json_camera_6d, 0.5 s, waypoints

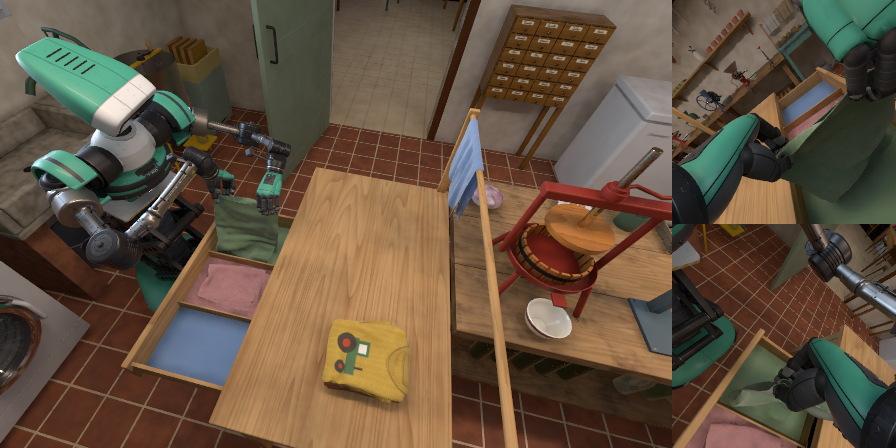R -416 -94 1099, -10 81 58, 20 -55 81, 0, tips 15 32 124, 20 46 124, 4 46 125, -13 47 121, -28 49 109. L -250 -48 1096, -10 81 58, 20 -55 81, 0, tips 16 -41 123, 21 -56 126, 4 -53 125, -13 -49 122, -28 -51 109. Base. Camera 1732, 5 -64 -76
{"right": {"position": [-0.416, -0.094, 1.099], "rotation": [-0.974, -0.199, 0.106, 0.201, -0.550, 0.811], "gripper": 0.000, "thumb": [0.015, 0.032, 0.124], "index": [0.020, 0.046, 0.124], "middle": [0.004, 0.046, 0.125], "ring": [-0.013, 0.047, 0.121], "little": [-0.028, 0.049, 0.109]}, "left": {"position": [-0.250, -0.048, 1.096], "rotation": [-0.975, -0.195, 0.104, 0.197, -0.552, 0.810], "gripper": 0.000, "thumb": [0.016, -0.041, 0.123], "index": [0.021, -0.056, 0.126], "middle": [0.004, -0.053, 0.125], "ring": [-0.013, -0.049, 0.122], "little": [-0.028, -0.051, 0.109]}, "base": [0.000, 0.000, 0.000]}

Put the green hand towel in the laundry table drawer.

{"right": {"position": [-0.412, -0.093, 1.242], "rotation": [-0.975, -0.198, 0.104, 0.214, -0.691, 0.690], "gripper": 0.000, "thumb": [0.016, 0.048, 0.119], "index": [0.019, 0.038, 0.120], "middle": [0.005, 0.043, 0.124], "ring": [-0.012, 0.047, 0.121], "little": [-0.027, 0.049, 0.109]}, "left": {"position": [-0.245, -0.049, 1.237], "rotation": [-0.974, -0.199, 0.104, 0.215, -0.690, 0.691], "gripper": 0.000, "thumb": [0.017, -0.054, 0.118], "index": [0.020, -0.046, 0.122], "middle": [0.004, -0.050, 0.123], "ring": [-0.013, -0.049, 0.122], "little": [-0.028, -0.051, 0.109]}, "base": [0.000, 0.000, 0.000]}
